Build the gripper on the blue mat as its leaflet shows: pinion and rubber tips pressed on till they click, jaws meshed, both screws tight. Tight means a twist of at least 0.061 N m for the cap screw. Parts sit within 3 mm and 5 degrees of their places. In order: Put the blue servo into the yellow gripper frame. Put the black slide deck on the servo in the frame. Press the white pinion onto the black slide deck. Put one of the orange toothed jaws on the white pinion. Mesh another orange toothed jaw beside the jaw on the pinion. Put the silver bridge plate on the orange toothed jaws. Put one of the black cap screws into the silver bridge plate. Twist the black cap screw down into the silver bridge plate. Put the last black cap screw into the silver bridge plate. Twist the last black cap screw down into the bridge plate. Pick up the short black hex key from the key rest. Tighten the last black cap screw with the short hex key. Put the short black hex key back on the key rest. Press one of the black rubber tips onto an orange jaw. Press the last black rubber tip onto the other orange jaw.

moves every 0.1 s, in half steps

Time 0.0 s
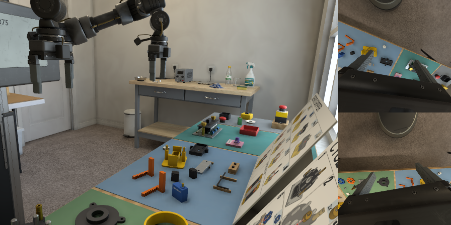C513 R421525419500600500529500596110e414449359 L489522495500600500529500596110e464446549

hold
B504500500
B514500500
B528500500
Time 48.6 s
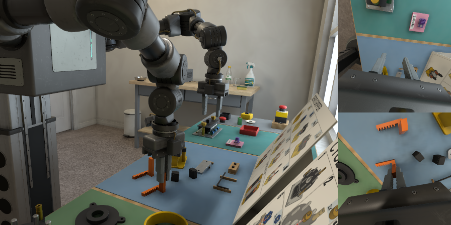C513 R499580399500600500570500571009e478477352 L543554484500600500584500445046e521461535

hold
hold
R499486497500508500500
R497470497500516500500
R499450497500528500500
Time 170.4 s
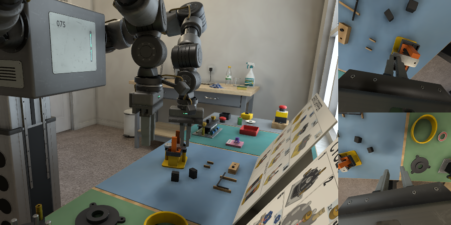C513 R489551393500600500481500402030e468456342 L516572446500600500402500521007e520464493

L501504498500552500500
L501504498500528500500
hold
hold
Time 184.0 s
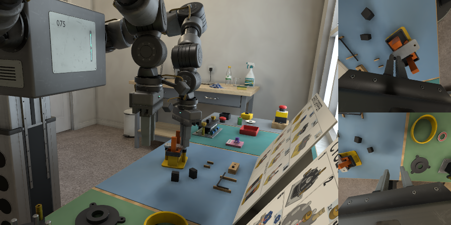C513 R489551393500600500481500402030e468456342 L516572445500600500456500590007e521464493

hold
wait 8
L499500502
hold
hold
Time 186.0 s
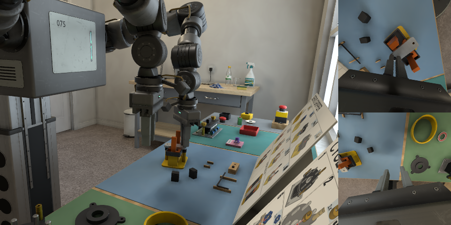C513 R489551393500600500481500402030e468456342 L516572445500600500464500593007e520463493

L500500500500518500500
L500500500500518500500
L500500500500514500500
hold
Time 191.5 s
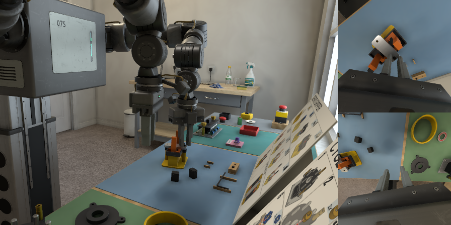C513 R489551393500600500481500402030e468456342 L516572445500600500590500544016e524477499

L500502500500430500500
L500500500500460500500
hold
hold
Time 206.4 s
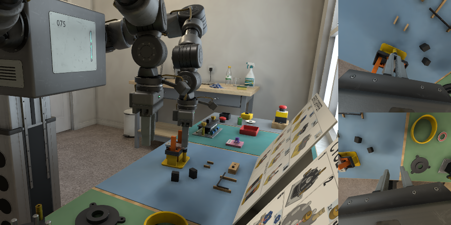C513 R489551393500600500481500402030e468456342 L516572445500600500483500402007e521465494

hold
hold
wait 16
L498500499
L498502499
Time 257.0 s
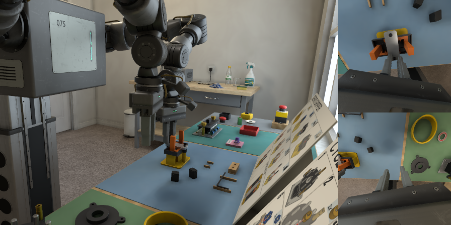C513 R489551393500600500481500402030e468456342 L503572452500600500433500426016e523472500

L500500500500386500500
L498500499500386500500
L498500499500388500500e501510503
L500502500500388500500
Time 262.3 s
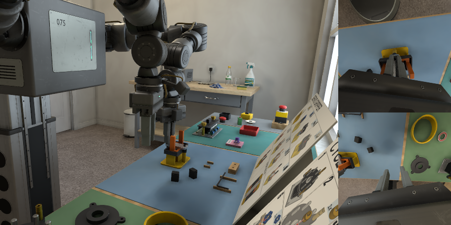C513 R489551393500600500481500402030e468456342 L502572452500600500573500568007e524479502

L500500500500504500500
L500502500500512500500
L500502500500528500500
L500502500500546500500e498490495
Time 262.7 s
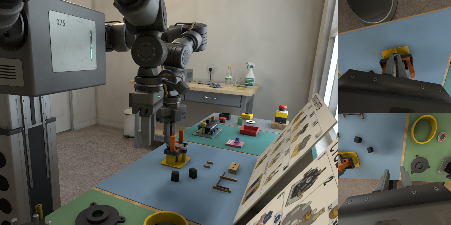C513 R489551393500600500481500402030e468456342 L502572452500600500581500559007e524479502

L500502500500574500500
L500502500500596500500
L500502500500610500500
L500502500500612500500e497486492
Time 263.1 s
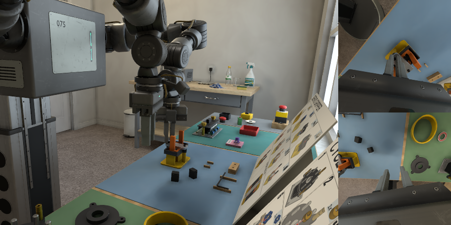C513 R489551393500600500481500402030e468456342 L503572452500600500600500500007e524477502

L500502500500614500500
L500502500500612500500
L500502500500612500500
L500502500500612500500e499486493
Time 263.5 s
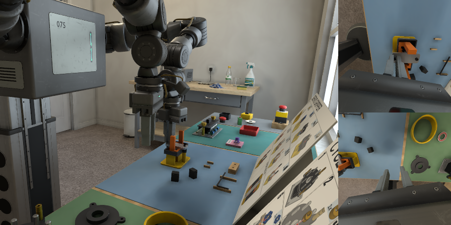C513 R489551393500600500481500402030e468456342 L503572452500600500573500432007e524474501

L500502500500614500500
L500502500500612500500
L500502500500612500500
L498502499500612500500e497484492
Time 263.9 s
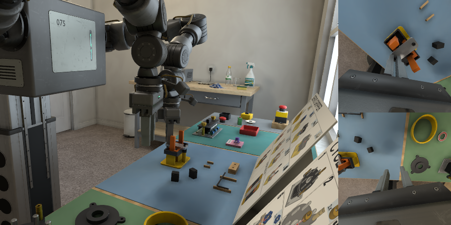C513 R489551393500600500481500402030e468456342 L503572452500600500508500400007e523472500

L498502499500614500500
L497502501500614500500
L497502501500614500500
L498502499500614500500e497484492
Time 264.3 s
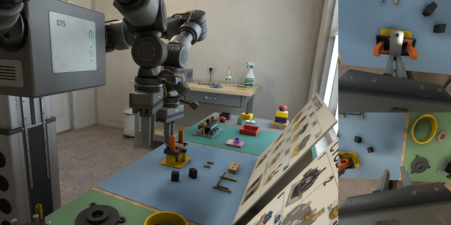C513 R489551393500600500481500402030e468456342 L503572451500600500437500422007e523469498

L500502500500612500500
L500502500500612500500
L498502499500612500500
L498502499500612500500e495486491
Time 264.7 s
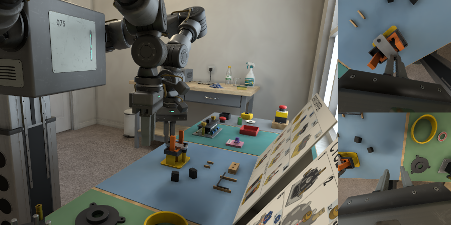C513 R489551393500600500481500402030e468456342 L502572451501600500401500485007e522466497

L498502499500614500500
L498502499502614501500
L500502500502612501500
L500502500500614500500e494486489
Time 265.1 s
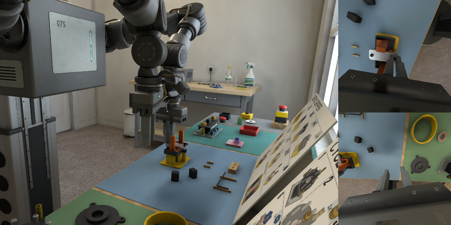C513 R489551393500600500481500402030e468456342 L502572451500600500418500557007e521464495

L500502500499614502500
L500502500500612500500e503508503
L501502498500612500500
L503502499500610500500
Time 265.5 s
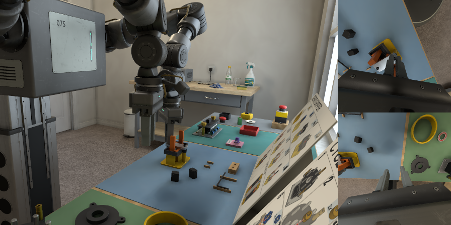C513 R489551393500600500481500402030e468456342 L502572452500600500478500598007e521464495

L501502498500592500500
L501502498500568500500
L501502498500538500500
L501502498500516500500
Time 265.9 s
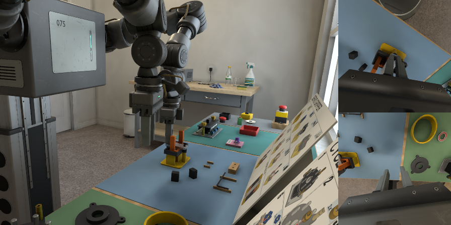C513 R489551393500600500481500402030e468456342 L502572452500600500519500598007e520462494

hold
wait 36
L503500499
L503498499500500500514
L503498499500500500509
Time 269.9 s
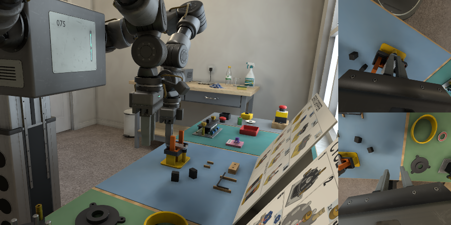C513 R489551393500600500481500402030e468456342 L502572452500600500520500598009e520462494

hold
L500498500
hold
hold
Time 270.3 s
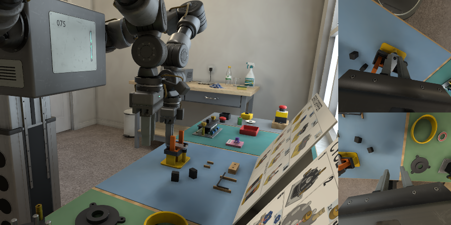C513 R489551393500600500481500402030e468456342 L503572451500600500520500598016e520462494

hold
L500500500500478500500
L500500500500454500500
L499502502500424500500e502504505
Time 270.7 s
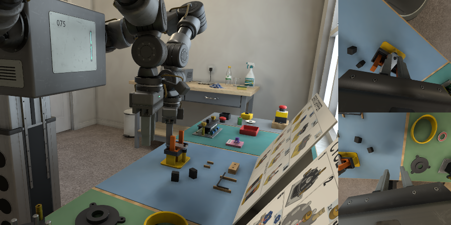C513 R489551393500600500481500402030e468456342 L503572451500600500501500600016e521463495

L499502502500402500500
L499500502500390500500
L500500500500388500500
L500500500500386500500
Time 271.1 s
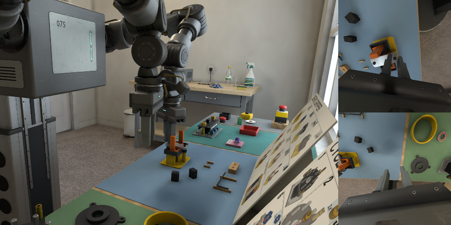C513 R489551393500600500481500402030e468456342 L503572452500600500435499576016e521465496

L500502500500386500500e505512509
L500500500501388498500
L500500500501388498500
L500500500500386500500
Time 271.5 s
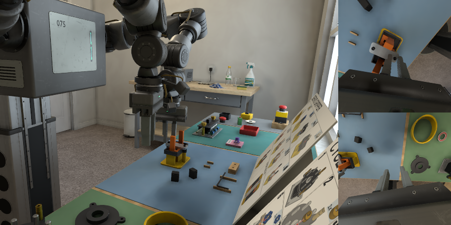C513 R489551393500600500481500402030e468456342 L503572451500600500401500511016e522468497

L500500500498386499500
L499500502500386500500e502510505
L498500499500388500500
L499500497500388500500
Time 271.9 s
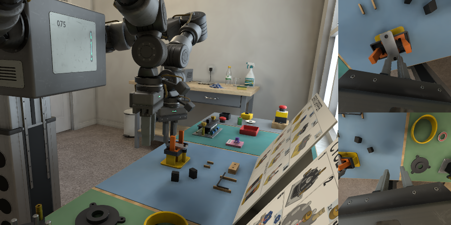C513 R489551393500600500481500402030e468456342 L503572451500600500420500440016e523470499

L498498499500386500500
L500498500500386500500
L502500501500386500500e501510503
L500500500500388500500
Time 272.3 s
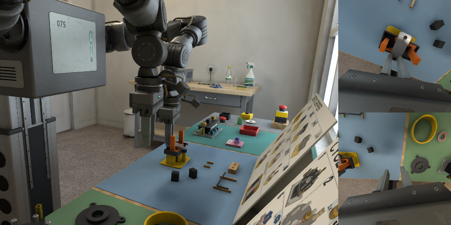C513 R489551393500600500481500402030e468456342 L503572451500600500483500401016e523473501

L500500500500386500500
L500500500500386500500
L500500500500386500500e500512500
L499500502502386501500
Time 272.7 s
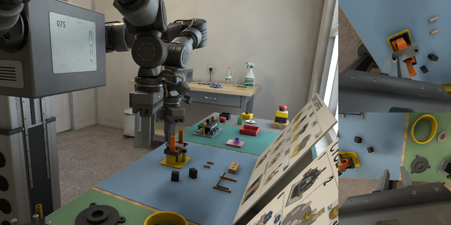C513 R489551393500600500481500402030e468456342 L503572452500600500555500417016e524476502

L497498501500388500500
L497500501500386500500
L499500502500386500500e502510505
L500502500500386500500e501492498
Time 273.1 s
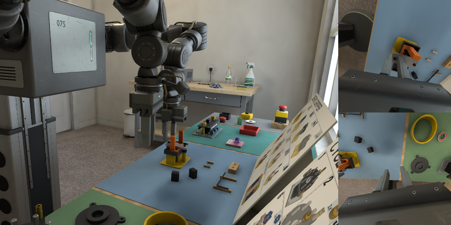C513 R489551393500600500481500402030e468456342 L503572452500600500597500477016e524478502

L502500501500386500500e497484492
L501500498500388500500
L498498499500390500500
L498498499500408500500e500508500
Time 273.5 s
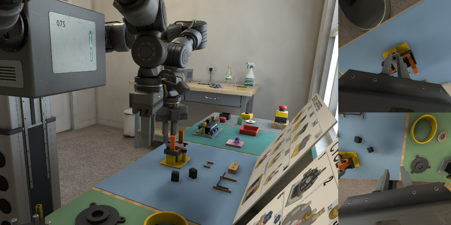C513 R489551393500600500481500402030e468456342 L503572452500600500588500548016e524477502

L497500501499430502500
L500500500499460502500
hold
hold
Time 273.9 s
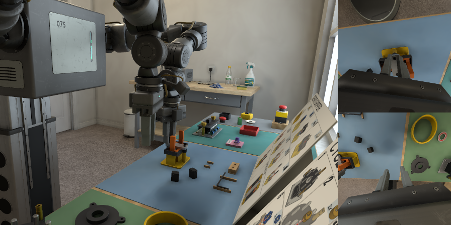C513 R489551393500600500481500402030e468456342 L503572452500600500573500568016e524478502

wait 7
L500502500501500498484
hold
L500502500500500500500
L500500500
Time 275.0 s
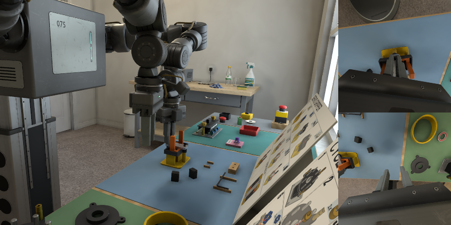C513 R489551393500600500481500402030e468456342 L503572452500600500573500568007e524478502

hold
hold
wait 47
L499502502500504500500
L499502502500510500500
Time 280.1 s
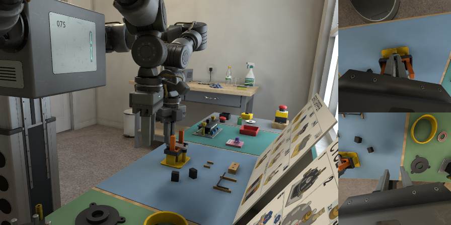C513 R489551393500600500481500402030e468456342 L503572452500600500574500567007e524478502

L499504502500528500500
L497504501500546500500
L497504501500574500500e500490496
L498502499500598500500
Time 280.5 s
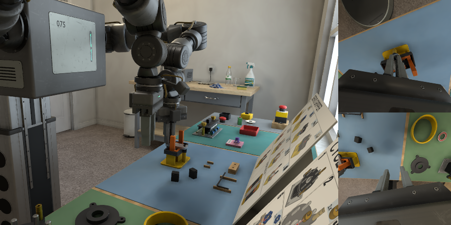C513 R489551393500600500481500402030e468456342 L502572452500600499593500537007e524477502

L498502499502610501500
L498502499500614500500
L498504499500614500500e496486490
L500504500500614500500
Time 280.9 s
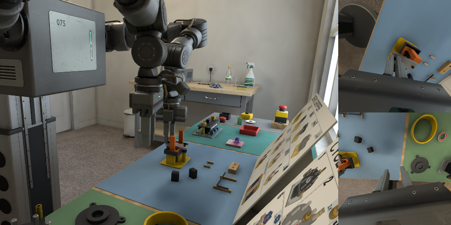C513 R489551393500600500481500402030e468456342 L503572452500600500596500473007e524475501

L500502500500614500500
L498502499500612500500
L498502499500614500500
L498502499500612500500e498484490
